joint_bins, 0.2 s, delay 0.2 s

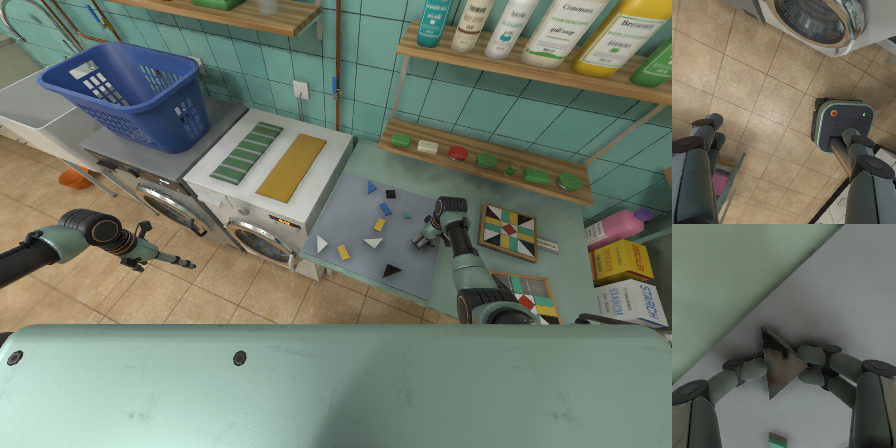R joints 17 13 65 12 -82 -126, 496 -342 7, 0 0 -100, -51 86 0, 28, tips 0 -25 129, 12 21 130, -12 21 130. L joints -30 80 103 73 -63 104, 346 512 156, 0 0 -100, 0 -100 0, 126, tips 0 75 145, 12 -74 147, -12 -74 147. Torso joints 856. Base. Camera 119 2 801, 50 0 -87, 0 -100 0

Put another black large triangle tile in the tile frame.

127 129 134 129 123 129 28 128 128 128 128 128 128 128 128 128 128 128 128 128 128 128 255 128 128 128 128 128 128 128 128 128 128 128 128 128
